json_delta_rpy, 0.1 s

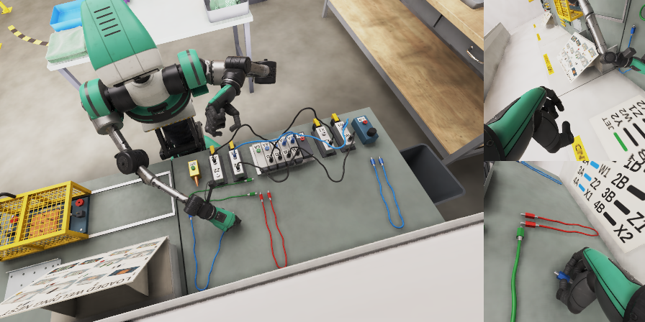R 645 145 -2, -10 10 -99, 71 71 0, 1, tips 18 35 106, 18 58 107, 7 44 66, -9 40 60, -21 40 53. L 526 233 435, 97 0 -26, 0 100 0, 11, tips 17 -28 106, 17 -66 108, 6 -43 74, -10 -40 65, -21 -40 59. Base. Camera 908 199 992, -45 7 -89, 33 94 -9

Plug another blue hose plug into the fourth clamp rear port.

{"right": {"position": {"x": -1.3, "y": -1.1, "z": 2.0}, "rotation": {"roll": 0.1, "pitch": -0.2, "yaw": 1.6}, "grip": 0.00, "middle": {"middle_x": 0.0, "middle_y": 0.0, "middle_z": -0.9}, "ring": {"ring_x": 0.0, "ring_y": 0.4, "ring_z": -1.2}, "little": {"little_x": -0.3, "little_y": 0.9, "little_z": -1.6}}}
